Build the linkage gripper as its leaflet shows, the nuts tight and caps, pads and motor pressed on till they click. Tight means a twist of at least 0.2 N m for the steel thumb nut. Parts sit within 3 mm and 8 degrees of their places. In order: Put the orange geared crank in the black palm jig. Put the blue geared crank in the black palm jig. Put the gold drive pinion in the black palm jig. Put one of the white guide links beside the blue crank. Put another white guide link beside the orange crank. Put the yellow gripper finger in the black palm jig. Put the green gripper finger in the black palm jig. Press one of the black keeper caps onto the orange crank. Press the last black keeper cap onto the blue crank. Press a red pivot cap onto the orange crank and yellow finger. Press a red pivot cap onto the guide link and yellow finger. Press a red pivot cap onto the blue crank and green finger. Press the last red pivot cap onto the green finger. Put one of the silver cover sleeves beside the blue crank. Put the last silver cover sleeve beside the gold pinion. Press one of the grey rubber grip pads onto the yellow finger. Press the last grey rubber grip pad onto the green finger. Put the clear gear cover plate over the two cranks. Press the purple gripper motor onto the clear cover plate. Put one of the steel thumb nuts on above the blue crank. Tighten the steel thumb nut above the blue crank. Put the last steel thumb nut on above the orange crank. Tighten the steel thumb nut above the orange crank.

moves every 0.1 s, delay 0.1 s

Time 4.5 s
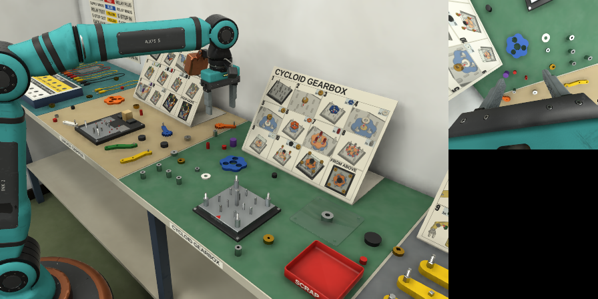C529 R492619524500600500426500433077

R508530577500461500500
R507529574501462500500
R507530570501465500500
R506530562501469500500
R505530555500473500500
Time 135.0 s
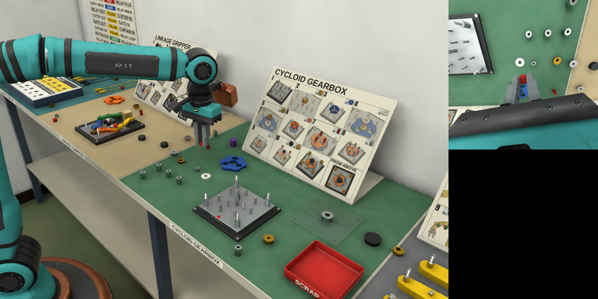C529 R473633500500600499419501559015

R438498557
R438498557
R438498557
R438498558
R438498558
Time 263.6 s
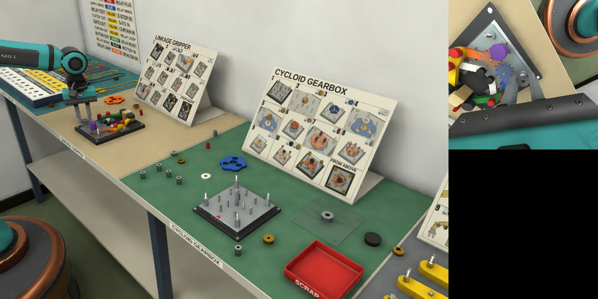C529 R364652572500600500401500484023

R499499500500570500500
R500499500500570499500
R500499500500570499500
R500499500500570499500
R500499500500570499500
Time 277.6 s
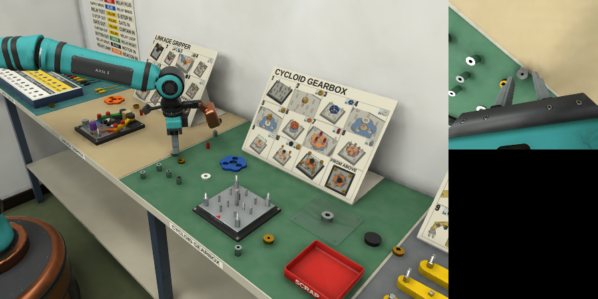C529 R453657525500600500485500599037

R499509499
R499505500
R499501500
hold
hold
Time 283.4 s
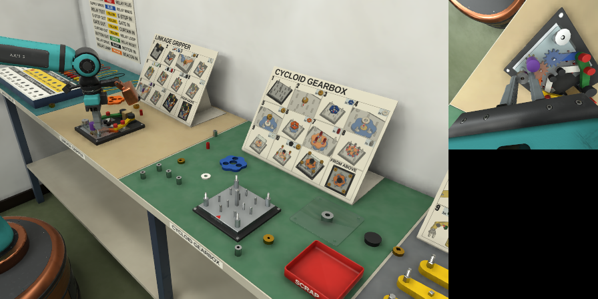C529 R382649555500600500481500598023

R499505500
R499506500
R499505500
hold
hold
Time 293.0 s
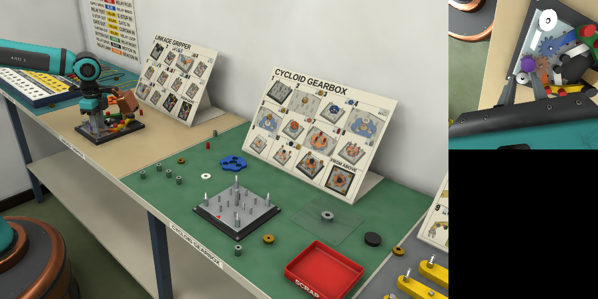C529 R382652555500600500503500600031

R499499500501482500500
R499499500
hold
hold
R499499499500504500469
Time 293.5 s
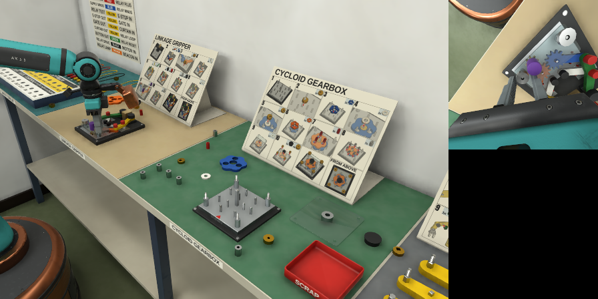C529 R382652555500600500481500598031

R499499498500523500500
R499499497500545500500
R498499496500562500500
R498499496500569500500
R497499496500570500500
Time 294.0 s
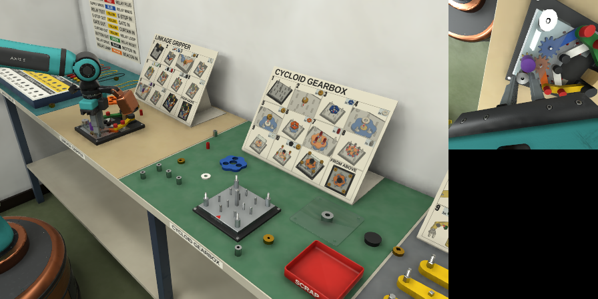C529 R382652554500600500539500592023

R496498497500570500500
R496498497500570500500
R495498498500570500500
R495498498500563500500
R496498499500552500500
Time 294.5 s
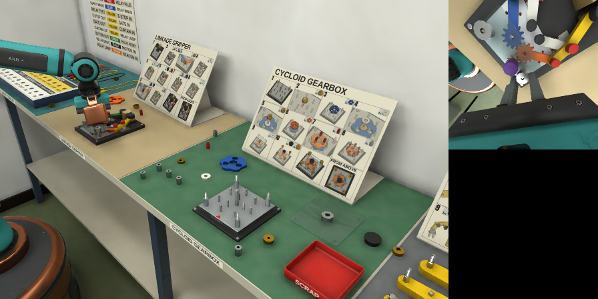C529 R381652553500600500599500517023

R497498499500534500500
R498498499500518500500
hold
hold
hold
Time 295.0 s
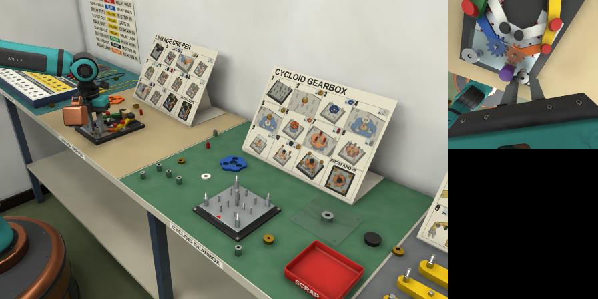C529 R381652553500600500599500486023

R499498499500496500515
R500498499500478500507
R501498500500456500500
R502499501500438500500
R502499501500431500500
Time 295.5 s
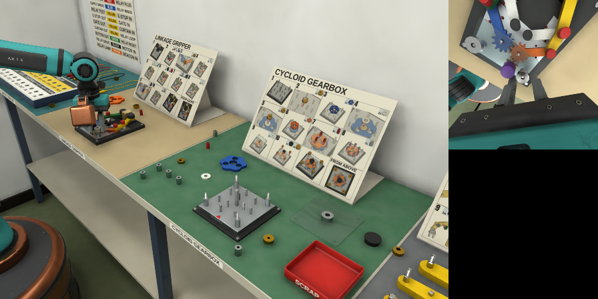C529 R381651553500600500597500525030

R502499501500429500500
R502499502500430500500
R501499503500430500500
R501499503501430500500
R500499503501437499500
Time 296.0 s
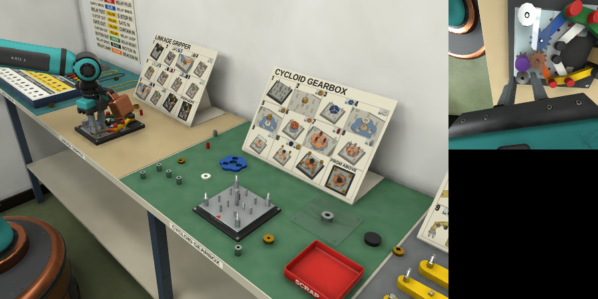C529 R382652554500600499530501595030

R499499502501448499500
R498499501500466499500
R498499500500482500500
R499499500
hold
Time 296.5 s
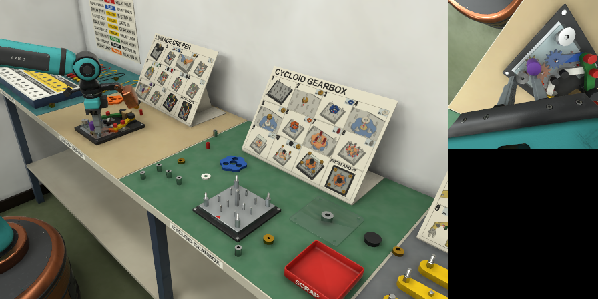C529 R382652555500600500481500598030

hold
hold
R499499498500522500470
R499499497500545500500
R498499496500564500500
R498499496500570500500
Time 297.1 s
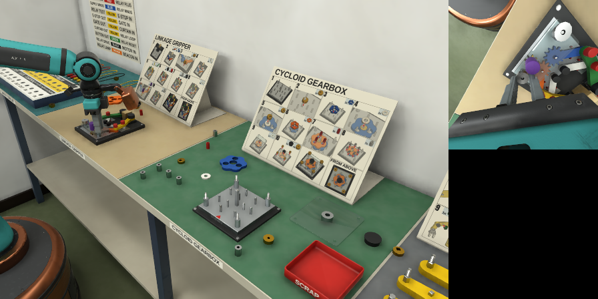C529 R382652554500600500510500600023

R497499496500571500500
R496499497500571500500
R496499497500570500500
R495499498500570500500
R495499498500563500500
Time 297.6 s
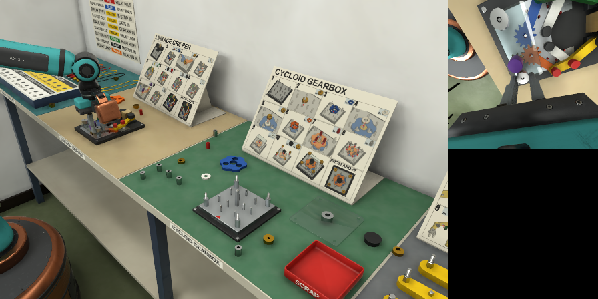C529 R381652553500600500590500544023

R496499499500551500500
R497499499500534500500
R497499499500518500500
hold
hold
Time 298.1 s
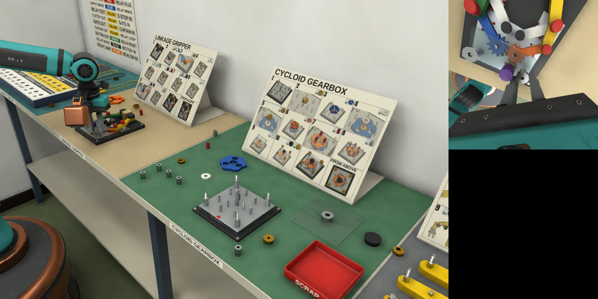C529 R381652553500600500599500487023

hold
R499499499500496500514
R500499499500477500507
R501499500500455500500
R502499501500438500500
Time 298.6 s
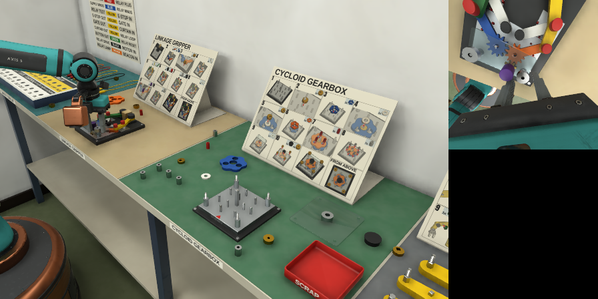C529 R381652553500600500600500498030

R502499501500431500500
R502499502500429499500
R502499502500429499500
R501499503500429499500
R501498503500430500500
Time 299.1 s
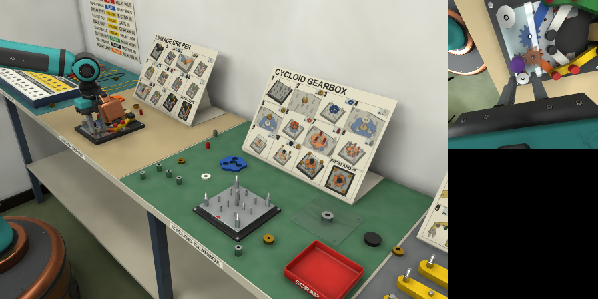C529 R382652554500600500557500582030

R500498503500437500500
R499499502500449500500
R499499501501466500500
R499499500501482500500
hold
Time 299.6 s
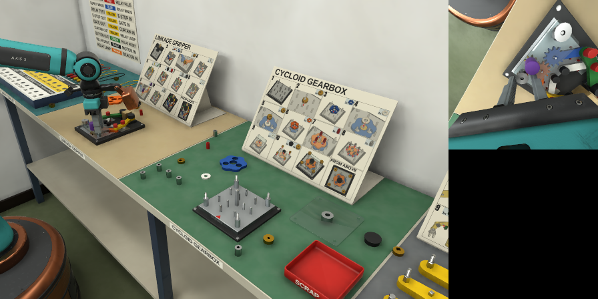C529 R382652555500600500484500599030

hold
hold
R499499499500504500470
R499499498500523500500
R499499497500545500500
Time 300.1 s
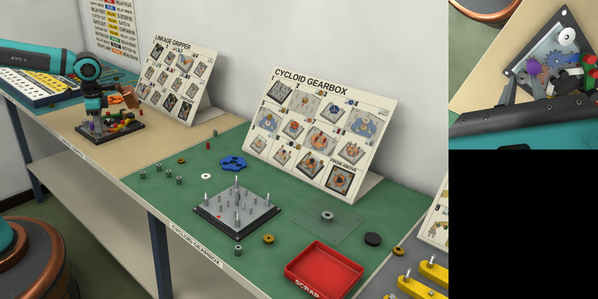C529 R382652555500600500487500599023

R498499497500562500500
R497499496500569500500
R497499497500570500500
R496499497500570500500
R495499497500570500500
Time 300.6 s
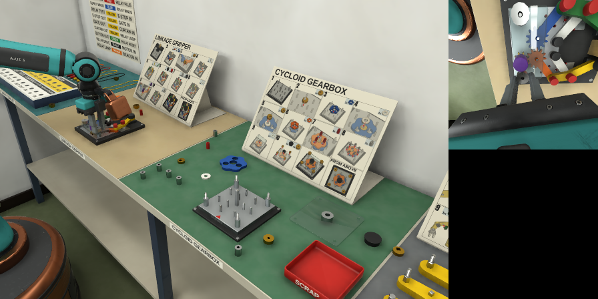C529 R382652553500600500572500569023

R495499498500570500500
R495499499500563500500
R496499499500552500500
R496499500500534500500
R497499500500518500500
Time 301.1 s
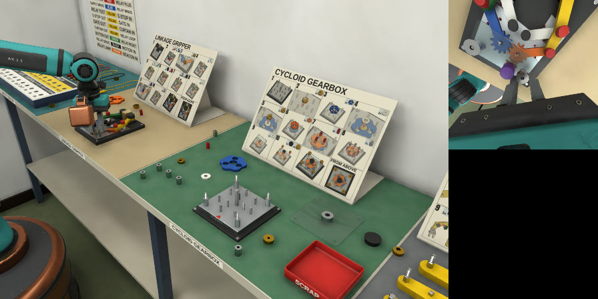C529 R381652553501600500600499492023

hold
hold
hold
R498499500500496500515
R499499500500477500507
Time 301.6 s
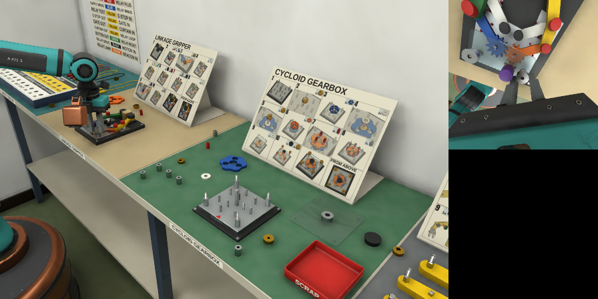C529 R381652553500600500599500487027

R501499500500455500500
R502499500500438500500
R503499500500431500500
R502499501500430500500
R502499502500429500500
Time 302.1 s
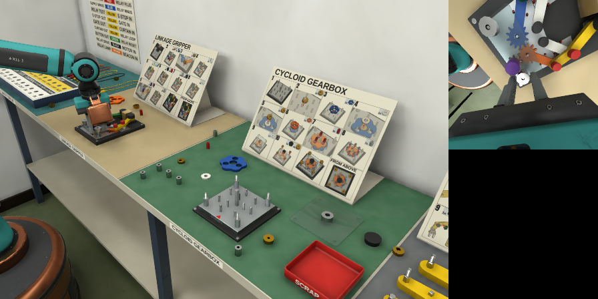C529 R382652553500600500579500561030

R501499503500429500500
R501499503500430499500
R500499503501437499500
R499499502501449500500
R499499501501466500500
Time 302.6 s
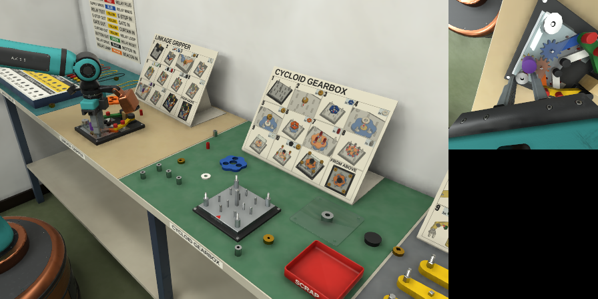C529 R382652555500600500497500600030

R499499500500482500500
hold
hold
hold
R499498500500504500470
R499498499500523500500
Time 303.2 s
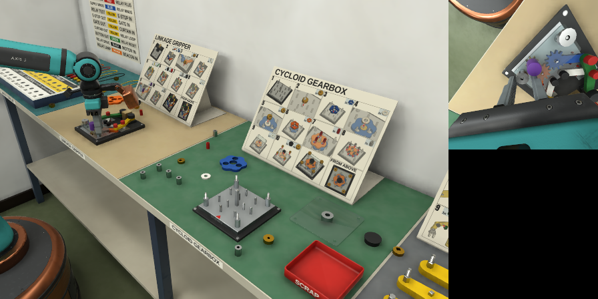C529 R382652555500600500481500598030

R499499497500545500500
R498499497500562500500
R498499496500569500500
R497499497500570500500
R496499497500571500500
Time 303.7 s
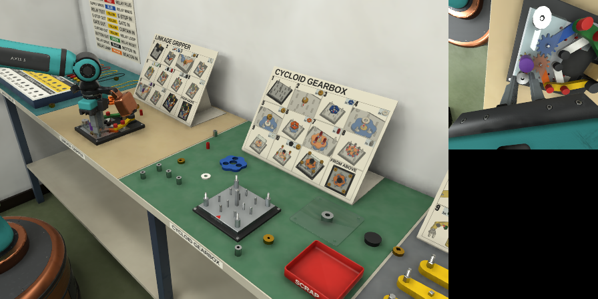C529 R382652554500600500548500588023

R496498497500570500500
R495498498500570500500
R495498498500563500500
R496498499500552500500
R496498499500534500500
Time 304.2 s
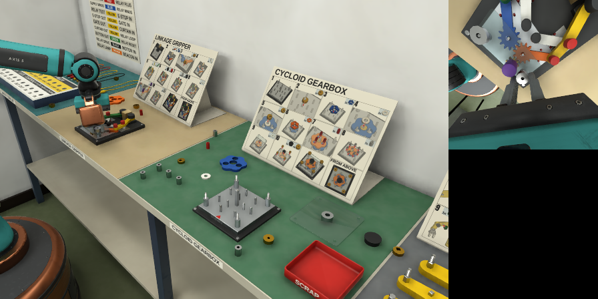C529 R381652553500600500600500509023

R497498499500518500500
hold
hold
hold
R498498499500496500515
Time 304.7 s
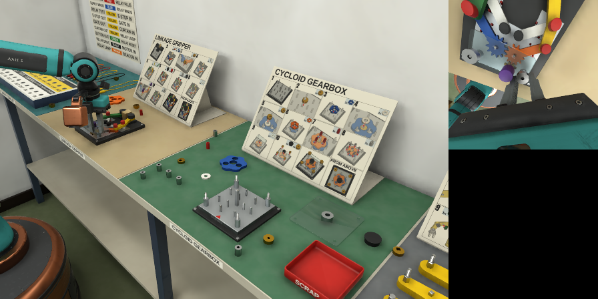C529 R381652553500600500599500486023

R499498500500477500507
R501498500500455500500
R503499501500438500500
R503499501500431500500
R502499501500430499500
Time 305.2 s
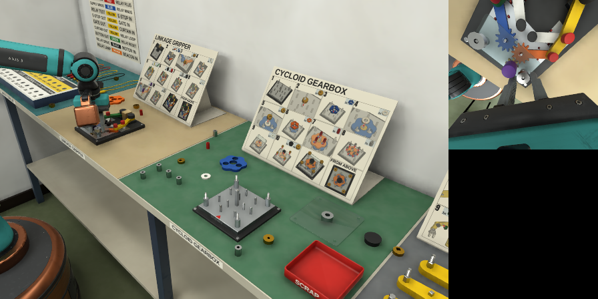C529 R381652553500600500594500534030

R501499502500429499500
R501499502500429499500
R500499503500429500500
R500499503500437500500
R499499502501449500500
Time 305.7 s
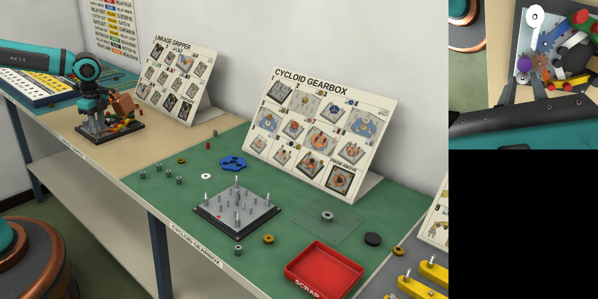C529 R382652554500600500520500598030

R499499501501466500500
hold
hold
hold
R499499500500500500500
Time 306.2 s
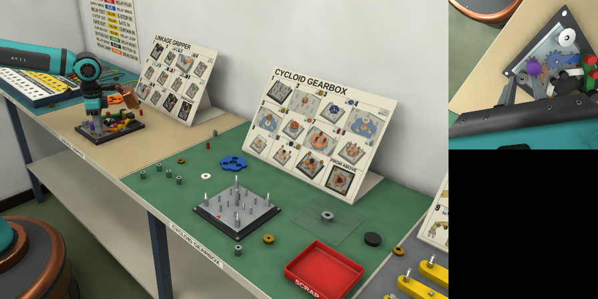C529 R382652555500600500481500598030

hold
R499499499500505500470
R499499498500525500500
R499499497500547500500
R498499497500563500500
R498499497500569500500
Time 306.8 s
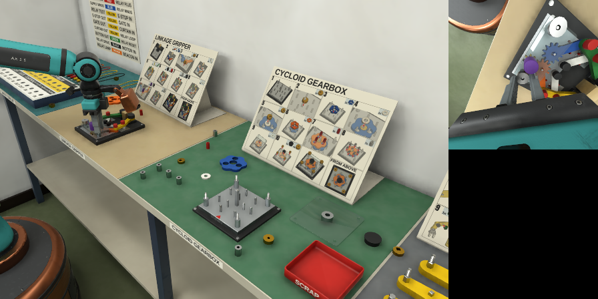C529 R382652554500600500521500598024

R497499497500571500500
R496499497500571500500
R496499497500571500500
R495499498500570500500
R495499499500562500500
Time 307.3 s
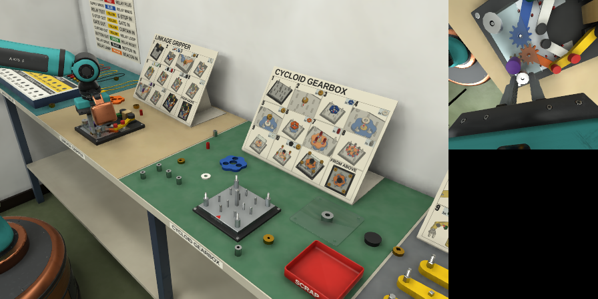C529 R381652553500600500594500533024

R495499499500550500500
R496499499500533500500
hold
hold
hold
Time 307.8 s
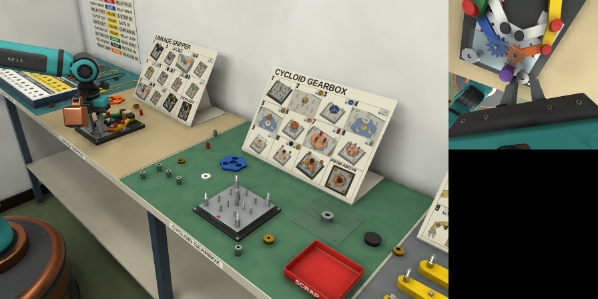C529 R381652553500600500599500486024

hold
R499499500500478500514
R500499500500455500507
R502498500500436500500
R503499501500430500500
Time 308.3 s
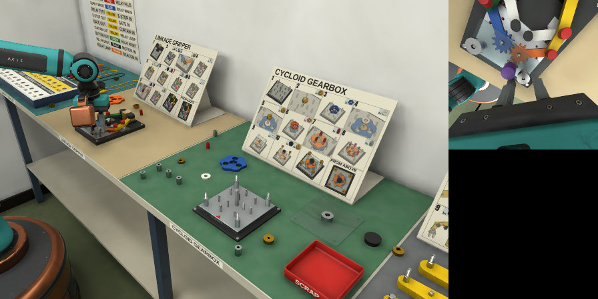C529 R381652553500600500597500525031

R502499501500429500500
R502499502500429499500
R501499502500430499500
R501498503500430499500
R500499503500437500500
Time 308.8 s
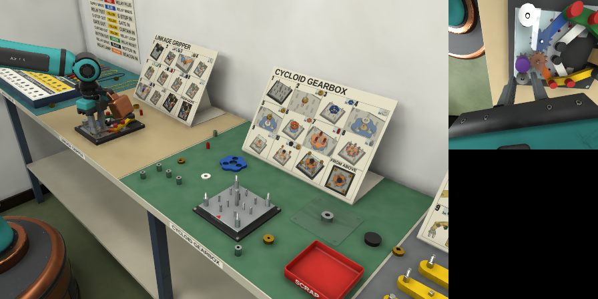C529 R382652554500600500530500595031

R499499502500448500500
R499499501501466500500
R499499500501482500500
hold
R499499500
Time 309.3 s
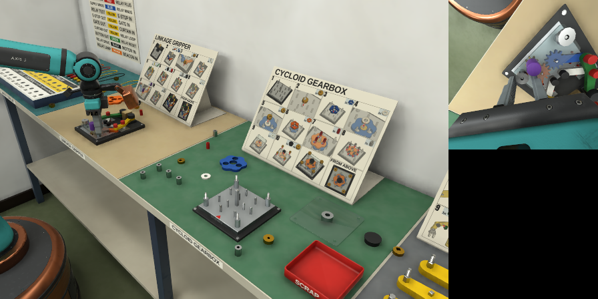C529 R382652555500600500481500598031

hold
hold
R499499498500523500469
R499499497500545500500
R498499497500564500500
R497499497500569500500
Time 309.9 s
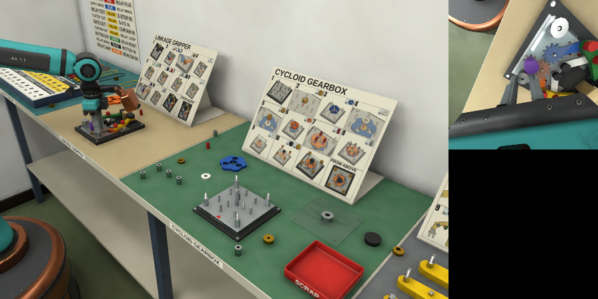C529 R382652554500600500519500598023

R497499497500571500500
R496499497500571500500
R495499498500571500500
R495499498500571500500
R495499499500563500500
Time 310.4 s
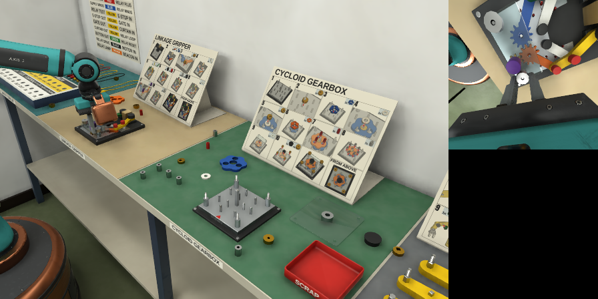C529 R381652553500600500594500535023

R495499499500552500500
R496499500500534500500
R497499500500519500500
hold
hold
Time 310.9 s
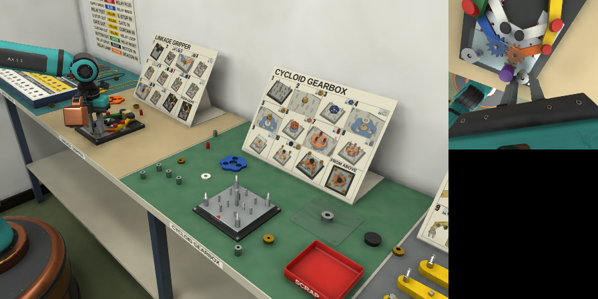C529 R381652553500600500599500486023

hold
R498499500500496500515
R499499500500477500507
R500499500500455500500
R502498500500438500500
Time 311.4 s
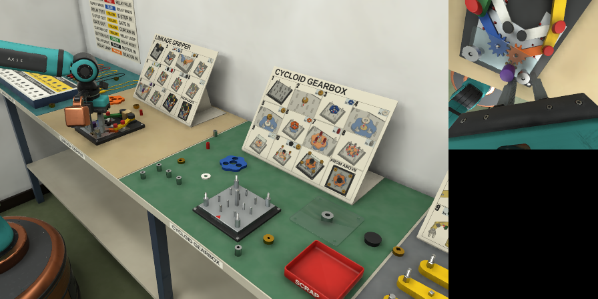C529 R381652553500600500600500506030

R503499500500431500500
R502499501500429500500
R502499502500429500500
R501499503500429499500
R500499503501430499500
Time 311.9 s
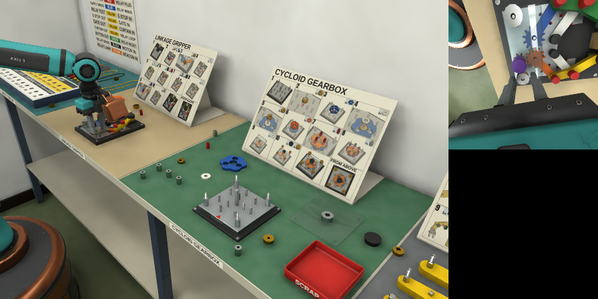C529 R382652554500600500548501588030

R500499503501437499500
R499498502500449500500
R499498501500466500500
R499499500500482500500
hold
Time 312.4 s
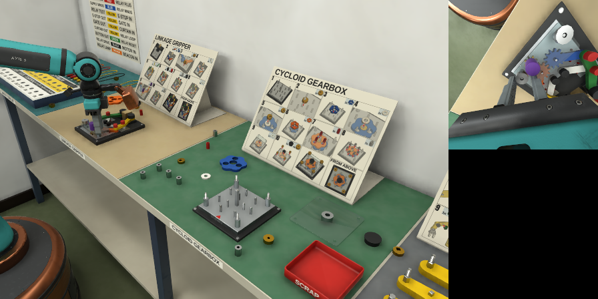C529 R382652555500600500482500598030

hold
hold
R499499500500504500470
R499499499500523500500
R499499498500545500500
R498499497500562500500
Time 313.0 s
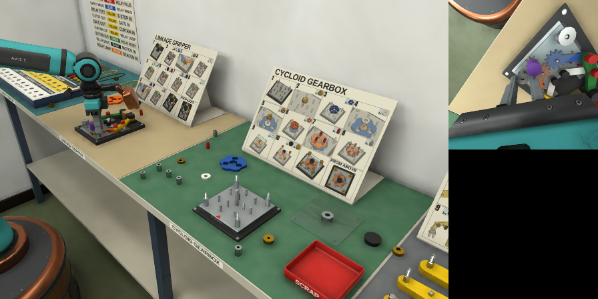C529 R382652555500600500493500600023

R497499497500569500500
R497499497500571500500
R496499497500571500500
R495499498500571500500
R495499498500571500500
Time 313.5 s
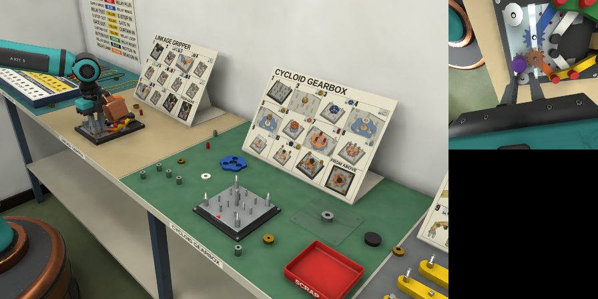C529 R382652554500600500578500562023

R495499499500564500500
R495499499500552500500
R496499500500535500500
R497499500500519500500
hold
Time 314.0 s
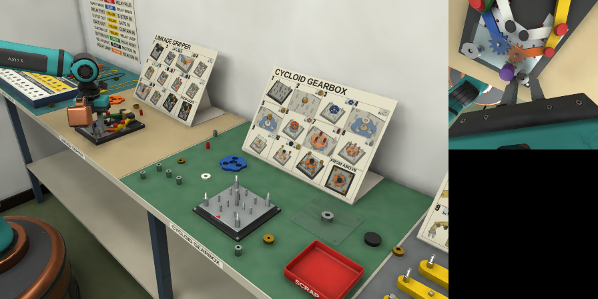C529 R381652553500600500600500490023

hold
hold
R498499500500497500514
R499499500500479500507
R500499500500458500500
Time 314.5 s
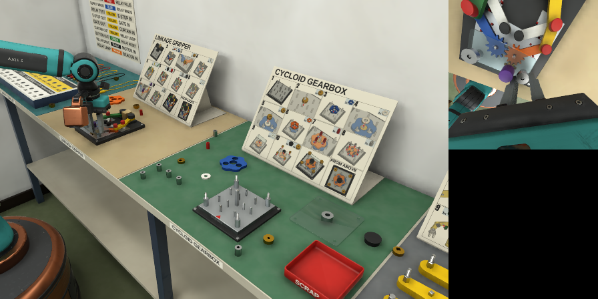C529 R381652553500600500599500488037

R502498500500442500500
R502498500500436500500
R502498501500434500500
R502499502500433499500
R501499502501433499500
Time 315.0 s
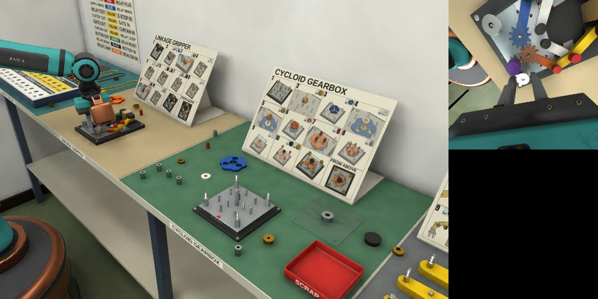C529 R381652554500600500576501565030

R501499502501435499500
R500499502500445500500
R500499502500458500500
R499499501500476500500
hold
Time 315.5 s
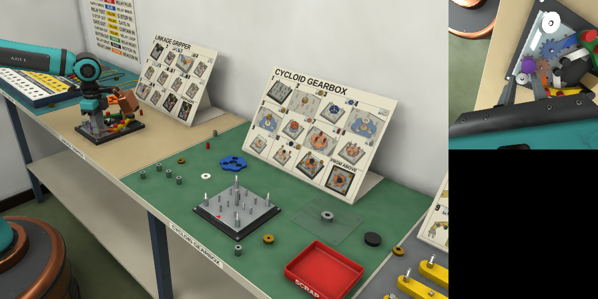C529 R382652555500600500505500600030

hold
hold
R499499500500500500500
hold
R499499499500510500470
R499499498500528500500
